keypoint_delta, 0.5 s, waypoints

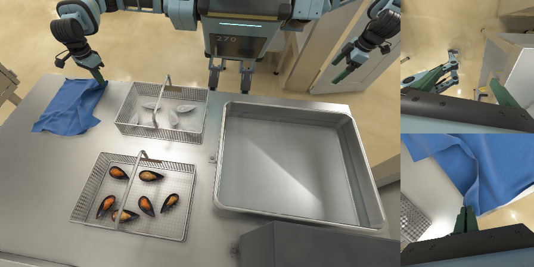R -418 566 605, 10 99 -7, -84 13 52, 3. L 560 558 645, -21 98 7, -33 0 -94, 110. Camera 1514, -1 85 52, 100 1 0

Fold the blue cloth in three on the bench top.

R423509559555474459553490465 L501501500498500500499500500
